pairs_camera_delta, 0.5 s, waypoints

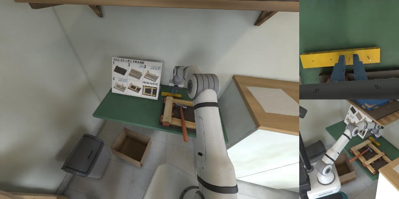R 211 -61 940, 2 61 80, 98 16 -15, 15. Base. Head 29 47. Camera 1508, 0 -68 -73

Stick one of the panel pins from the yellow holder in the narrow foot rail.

position x=-1 y=-1 z=-1 grip=-15 | base forward=+0 left=+0 turn_left=+0.0 | head pan=+0.1 tilt=+0.0
